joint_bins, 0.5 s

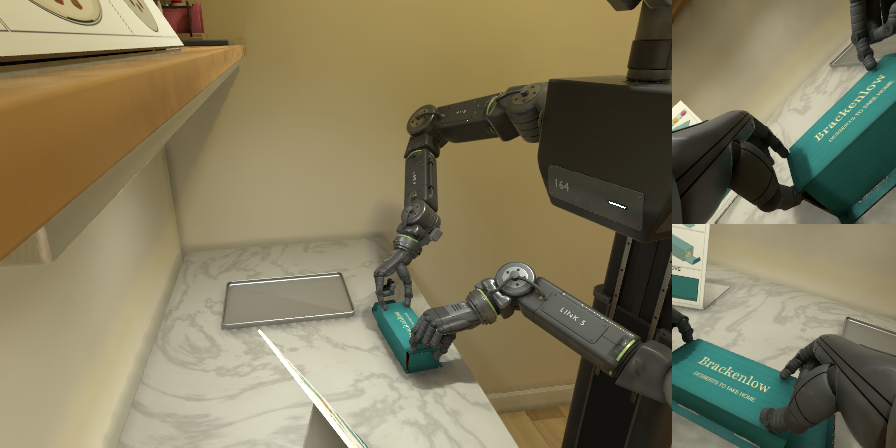R joints 48 75 -98 126 -4 -30 117, 380 -199 884, 4 51 -86, 100 -7 0, 24, tips 13 14 105, 13 64 106, 5 37 62, -8 34 55, -18 33 50. L joints 12 15 -69 112 -37 -73 64, 392 -51 874, 39 -6 -92, -90 18 -40, 21, tips 9 -15 104, 12 -61 105, 5 -37 62, -8 -34 55, -18 -33 50. Torso joints 802. Base. Camera 769 563 1408, -30 -88 -37, -94 33 -2

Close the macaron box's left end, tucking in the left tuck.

128 128 128 128 127 128 128 99 128 128 128 128 128 128 128 128 128 128 128 128 128 128 128 113 124 142 128 116 137 122 62 132 127 128 128 127 128 128 128 128 128 128 128 128 128 128 128 128 128 128
